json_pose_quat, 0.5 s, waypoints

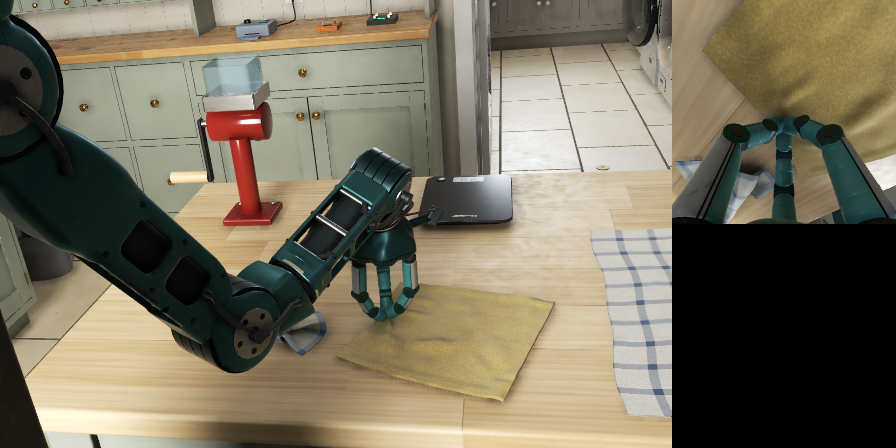R 525 -205 904, 3 2 -100, -98 -21 -3, 0, tips 0 -7 153, 4 3 151, -9 5 153. Camera -380 -378 1466, 88 23 -41, 20 -97 -11
{"arm": {"position": [0.525, -0.205, 0.904], "rotation": [0.018, -0.778, 0.628, -0.005], "gripper": 0.000, "thumb": [0.000, -0.007, 0.153], "index": [0.004, 0.003, 0.151], "middle": [-0.009, 0.005, 0.153]}}

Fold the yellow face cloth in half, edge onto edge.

{"arm": {"position": [0.511, -0.249, 0.945], "rotation": [0.122, -0.779, 0.614, -0.028], "gripper": 0.042, "thumb": [0.000, 0.025, 0.131], "index": [-0.027, -0.015, 0.120], "middle": [0.027, -0.016, 0.119]}}
